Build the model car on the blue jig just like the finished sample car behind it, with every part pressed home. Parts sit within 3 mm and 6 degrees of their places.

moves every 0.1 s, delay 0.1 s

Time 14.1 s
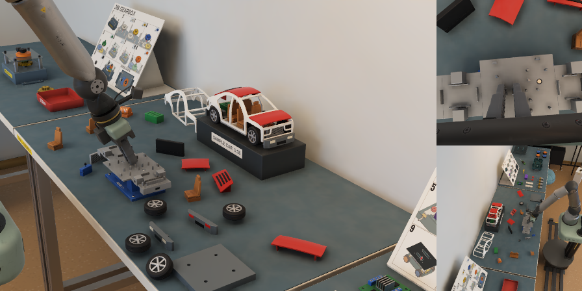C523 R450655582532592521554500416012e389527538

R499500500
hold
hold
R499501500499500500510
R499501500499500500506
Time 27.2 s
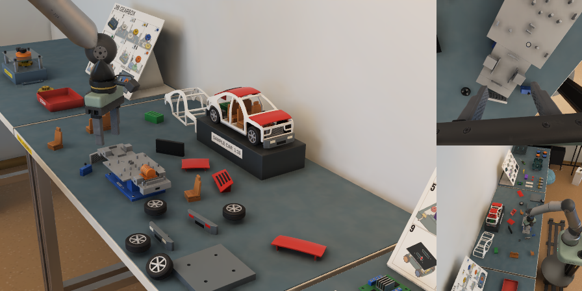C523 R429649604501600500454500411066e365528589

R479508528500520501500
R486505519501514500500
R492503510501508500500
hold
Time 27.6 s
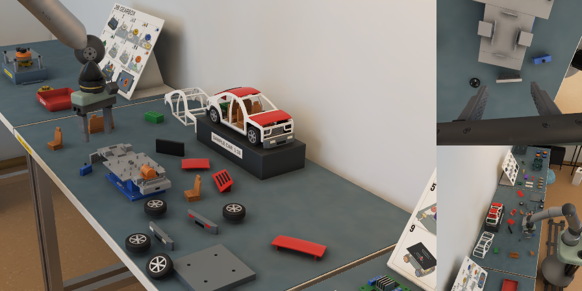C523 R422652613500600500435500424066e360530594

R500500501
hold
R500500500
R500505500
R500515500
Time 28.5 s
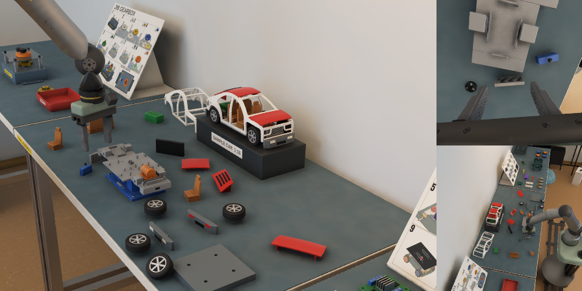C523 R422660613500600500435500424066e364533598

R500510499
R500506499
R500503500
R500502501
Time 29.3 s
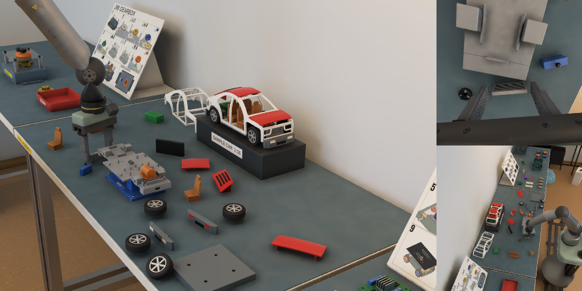C523 R422666613500600500435500424066e367536601

R500500500500500500460
R500500500500500500490
R500500500500500500490
R500500500500500500490
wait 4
R500489500
R500476499
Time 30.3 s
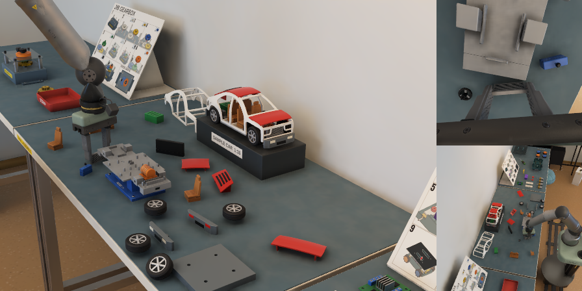C523 R422665613500600500435500424051e367536601

R502462497
R506454493499501500500
R514458481499503500500
R523468469500505500500
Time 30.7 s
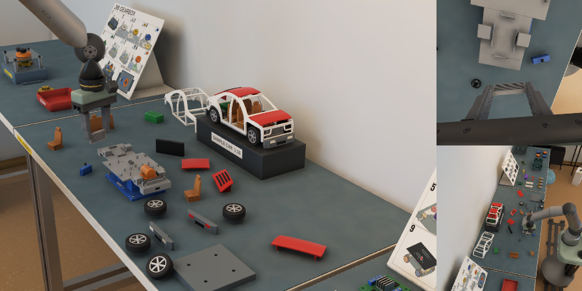C523 R424648611500600500434500425051e361529592

R531481459500506501500
R535491455500506500500e518503497
R537497453499507500500
R536498453499507500500
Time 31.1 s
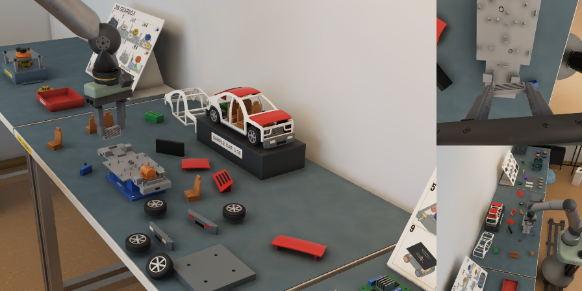C523 R438641592500600500427500432051e365527585

R536498452500507500500
R536498453500507499500
R535499453500506499500
R534502455500506500500
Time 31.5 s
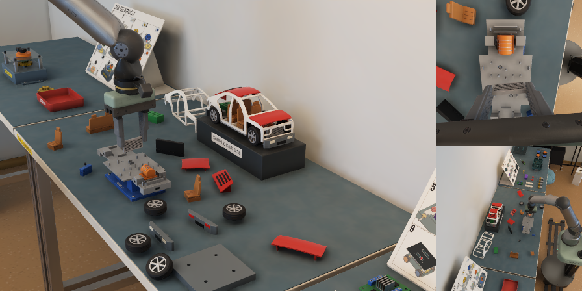C523 R454640571500600500420500440051e378531585

R528509463500505500500
R521515473500504500500
R512516485
R504515495500501499500
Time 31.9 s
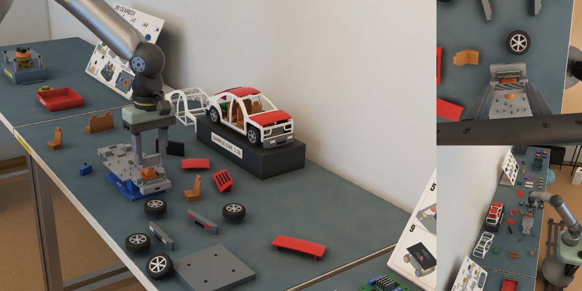C523 R465644556499600500416500446051e392537582

R500508499
R500502500
hold
hold
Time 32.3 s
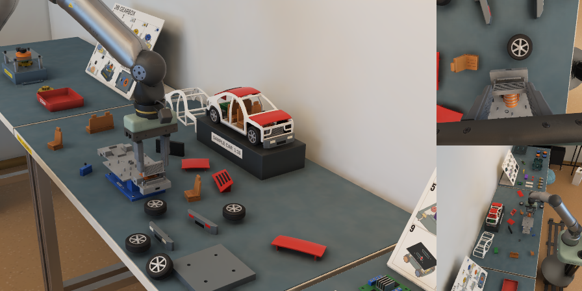C523 R466647556500600501416500446051e395539582

R500504500499500500500
R500509500
R500510501e504506506
R500509500
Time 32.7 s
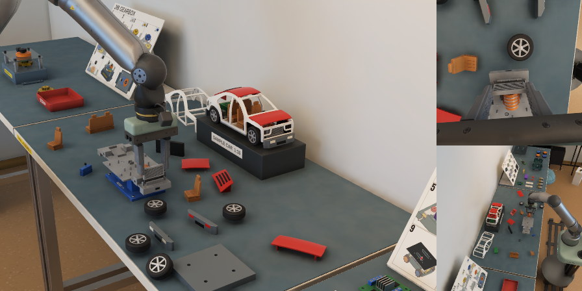C523 R466650556500600500416500446051e396540583

R500508500
R500507500
R500504500
hold
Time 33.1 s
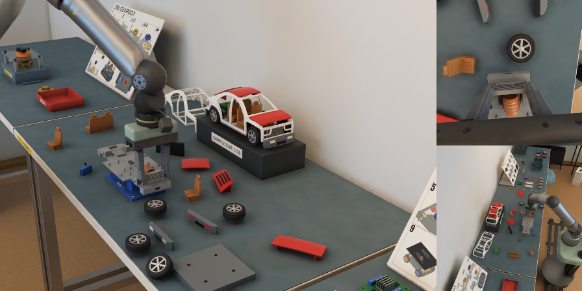C523 R466653556500600500416500446051e397542584

hold
R500500500
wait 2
R500500500500500500510
R500500501500500500506
hold
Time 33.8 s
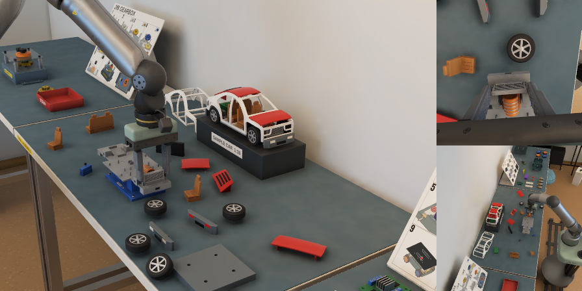C523 R466653556500600500416500446061e397542584

R500500500
R500495499
R500485500
R500479506500498500500
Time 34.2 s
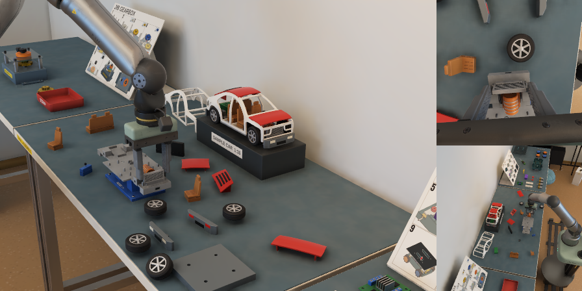C523 R466650556500600500416500446057e396540584

R499477515500494500500
R497482529500489500513
R495492545500482500500
R495500556500478500500
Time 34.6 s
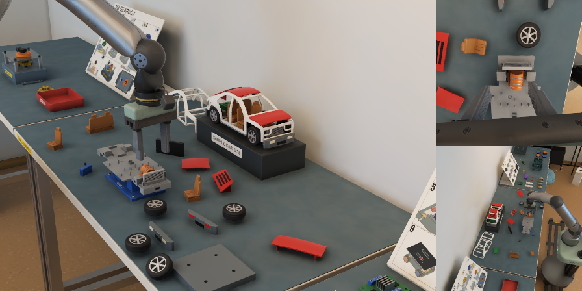C523 R465642566501600500424500435070e390537584

R495503559500477500500
R494505558500477500500
R494506558500477501500
R494506559500477501500e495508520
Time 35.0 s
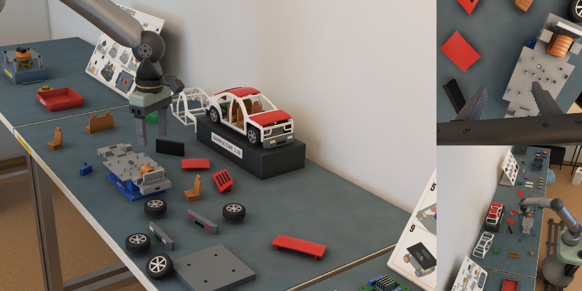C523 R462644591500600500451500413070e385537590

R494506559500477500500
R494506560500476500500
R495506558500477500500
R494505559501477500500
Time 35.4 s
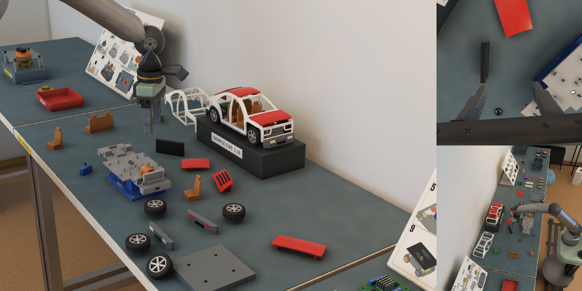C523 R460647618500600499486499401070e384541599

R494505559501477500500
R495506558500477500500
R494506559500477500500
R494506559501477500500
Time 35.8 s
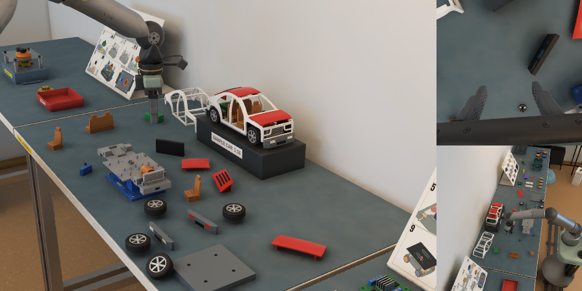C523 R457649644500600499521499402070e385548607

R495506558501477500500e505526522
R495506558501477500500e505530523
R494506558501477500500
R495505552500479500500
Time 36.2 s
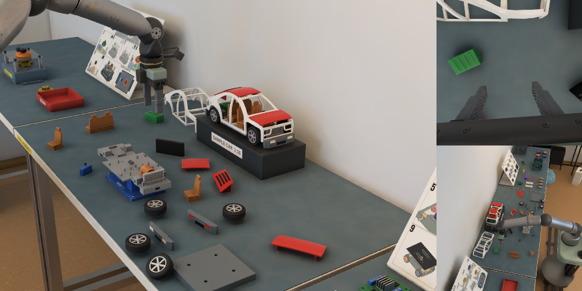C523 R454652670500600500554500416070e387560617

R496504544500483500500
R497503534501487500500
R498502523501491500500
R499502513501495500500
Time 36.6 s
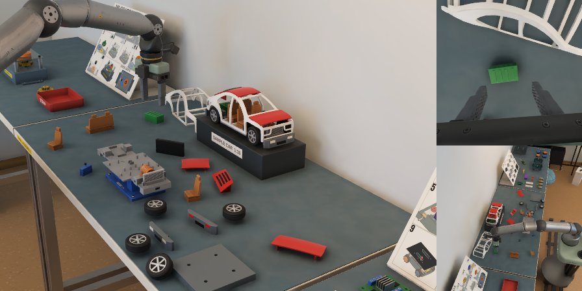C523 R453653689500600500574500433070e392577625

hold
R500500501
R500500500500500500500
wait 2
R500509500
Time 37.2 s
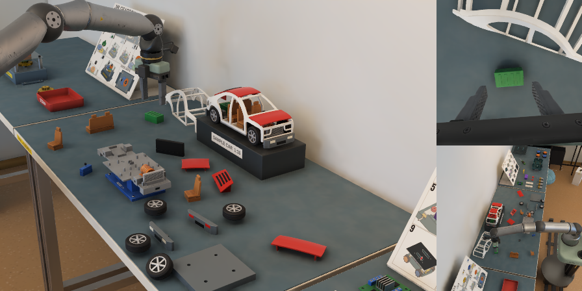C523 R452654690500600500575500434070e392578625

R500518500
R500523500
R500523500
R500518500
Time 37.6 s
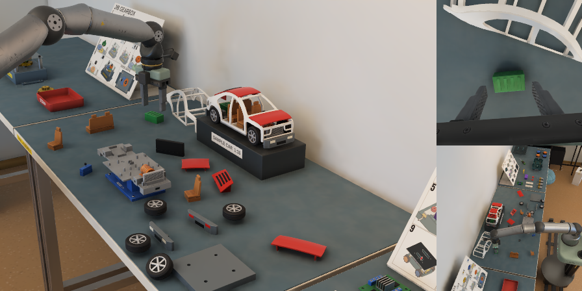C523 R453660690500600500575500434070e393581626

R500513500
R499508500
R500505500
R500502500
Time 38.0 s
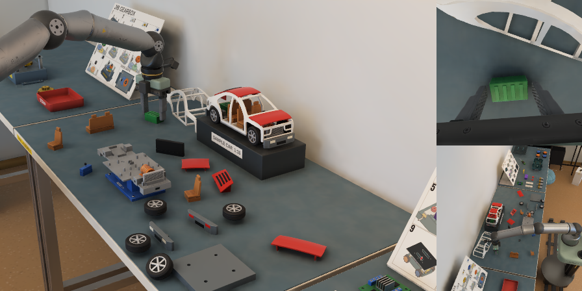C523 R452666690500600500575500434070e393583627

hold
R500500500
R500500500500499500460
R500500500500499500460
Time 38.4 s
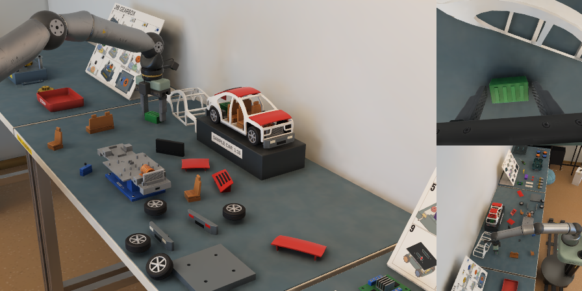C523 R452667690500600500575500434070e393584627

R500500500500500500460
R500500500500500500490
R500500500500500500490
R500500500500500500490
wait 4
R500490498
R499481494500501500500
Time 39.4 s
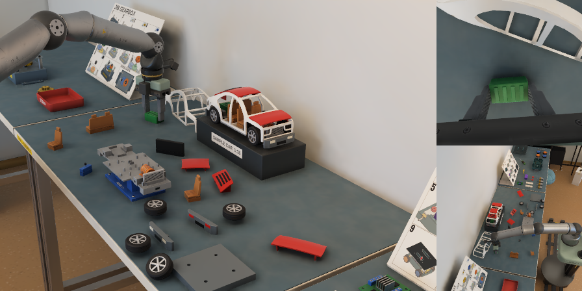C523 R452667690500600500576500435055e393584627

R497476480500502500500
R494476465500503500500
R492479452500504500500
R491485446499505500500e482453477
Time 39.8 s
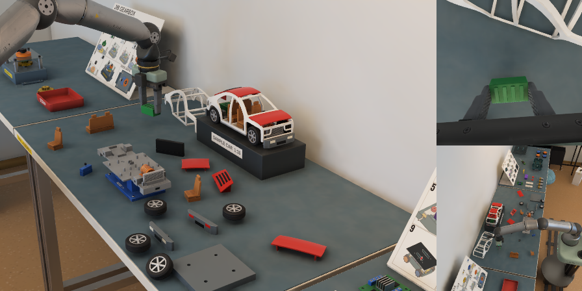C523 R450656676500600501573500431055e388564619

R491488444499505500500e483459476
R491489444499505500500
R491489443499505500500
R491489444499505501500
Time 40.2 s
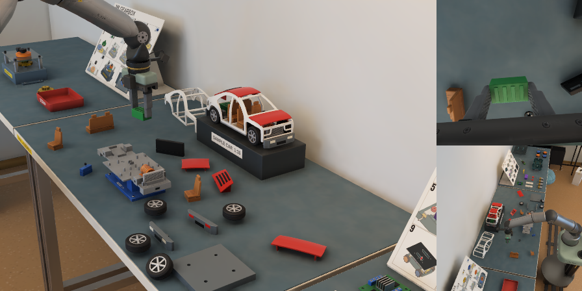C523 R446651651501600500567500426055e381546607

R491489444499505501500
R492490444499505500500
R491490443500505500500
R491490444500505500500
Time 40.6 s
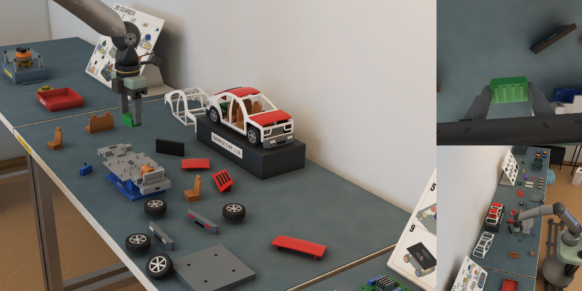C523 R442647629500600500562500422055e377537597

R492491445499506501500
R492495449499505501500
R493503457499504500500
R495510469
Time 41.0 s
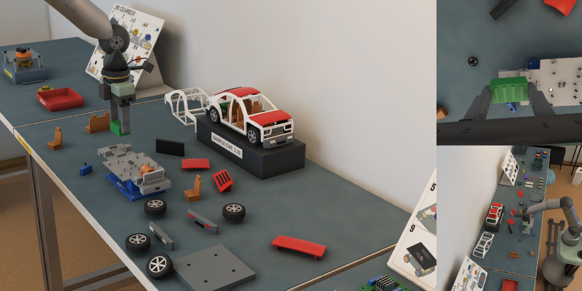C523 R439644605500600500556500417055e373529583

R498514484500501500500
R499513494
R500508499
hold
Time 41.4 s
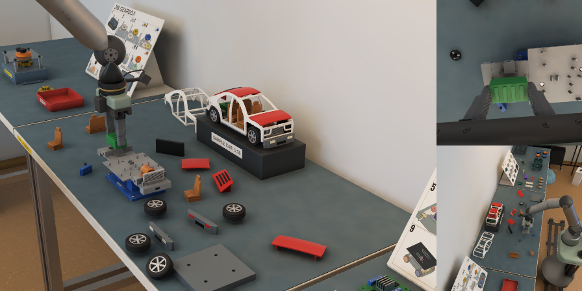C523 R438650599500600500554500416055e375528581

hold
hold
R500503500
R500507500500501499500
R500509500
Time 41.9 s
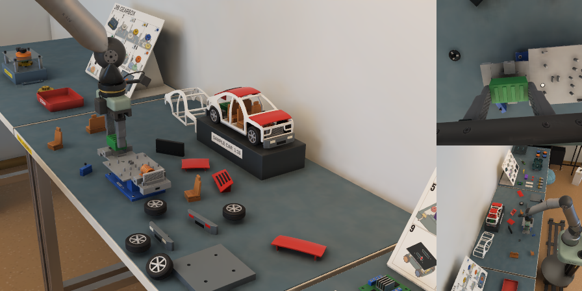C523 R438651599501600500554499416055e375529582

R500508500
R501507500e503503506
R500506500e502503505
Re502501502
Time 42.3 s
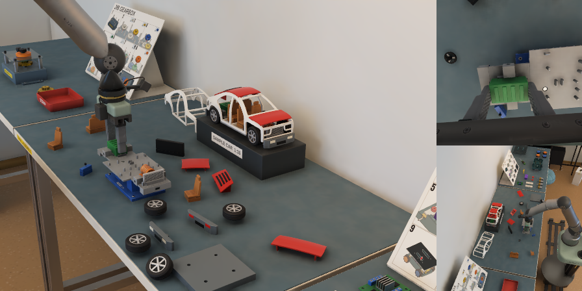C523 R438654599501600500554499416055e376530584

hold
R500501500
R500500500
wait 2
R500500500500500500510
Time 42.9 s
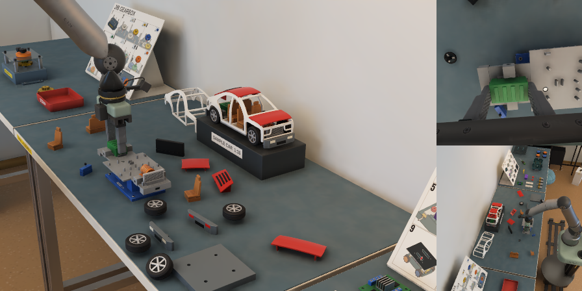C523 R438654599501600500554499416055e377530584

R500500500500500500506
hold
hold
R500495500
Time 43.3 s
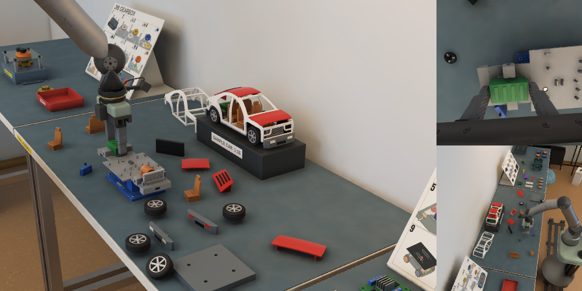C523 R438654599501600500554499416061e377530584

R500485500
R501478496501500499500
R503476487501501497500
R506482472502503493507
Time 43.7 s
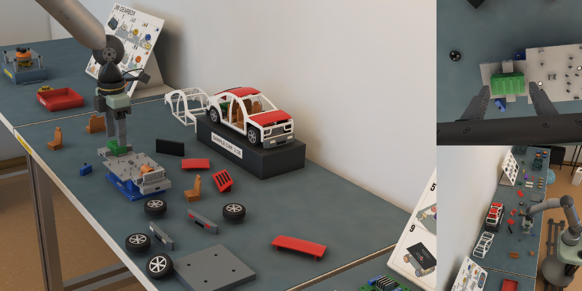C523 R438647598502600501553499415061e374528581

R509492455503505488500
R512500444504506485500
R513505441505506484500
R511506447504505485500
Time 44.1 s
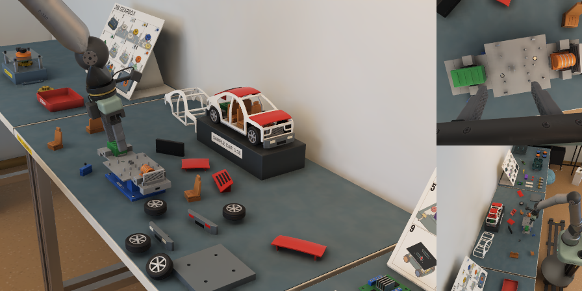C523 R443645574524597506545495411068e368522565

R508505459503504489500e500498483
R507504467503503491500e502500488
R507504469503503492500e504500485
R506503470502503492500e505500483
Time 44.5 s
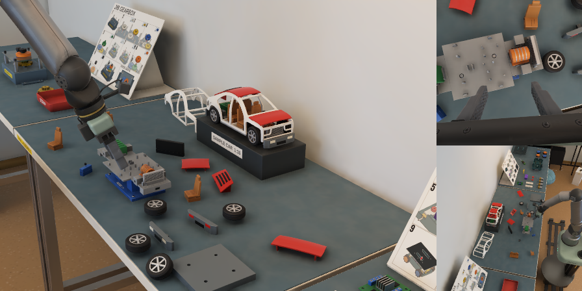C523 R446646559538592509540493408068e368521559

R505503473502502493500
R505503475503502493500
R505503474503502493500
R506502472503503492500
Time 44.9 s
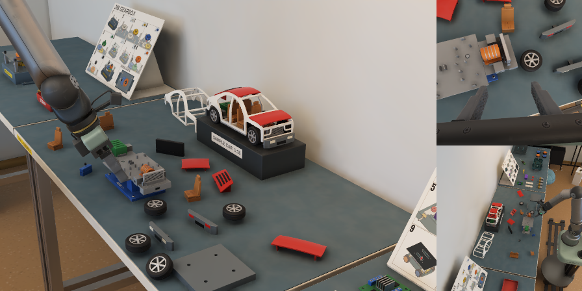C523 R449648545549587511534493406068e372522550

R509503460505504489500e521507496
R512505446506504486500
R513505441506504484500
R511504441507505485500
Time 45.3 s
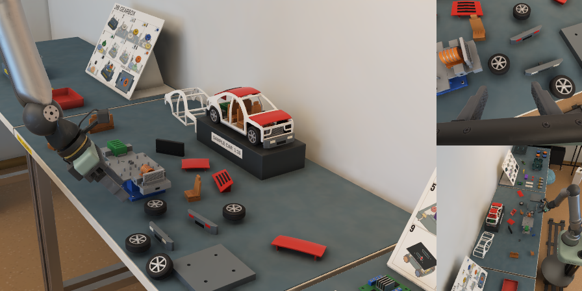C523 R453650527563576515528495404068e380525548

R510504448507504487500
R508504458506503489500
R505502471504502492500
R503501482502501495500
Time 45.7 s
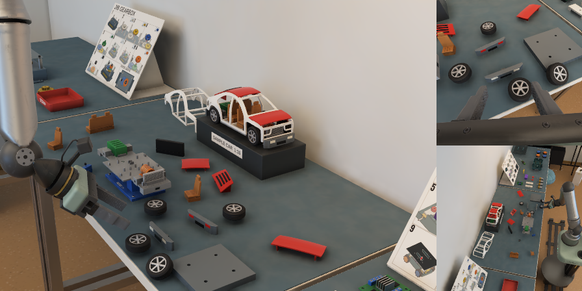C523 R457651505577561517522500403068e398536534

R502501492501501497500
hold
hold
R500500500
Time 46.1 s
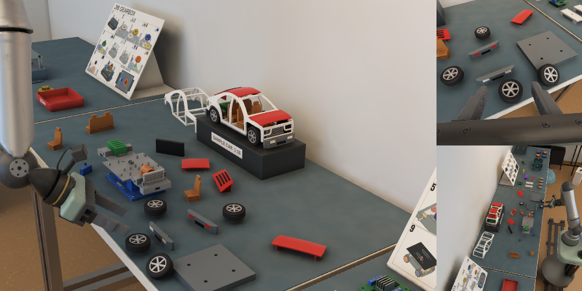C523 R457652503579559517521500402068e399537533

hold
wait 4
R505508500500500499500
R509517501
R511521502500500499500
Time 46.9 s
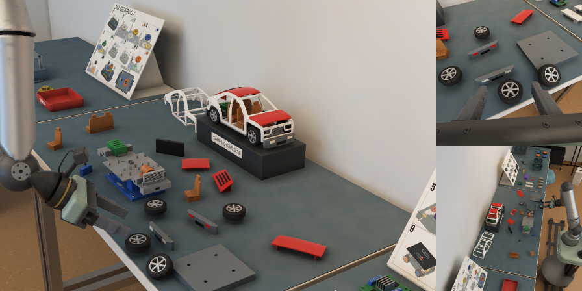C523 R459654503580558517521500402068e401538532

R510519502
R508516502
R505512501
R503507501
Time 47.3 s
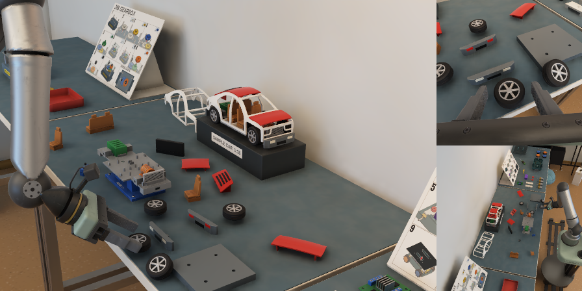C523 R463662504580557517522500402068e409546531

R502504500
R501502500
R501501500
hold
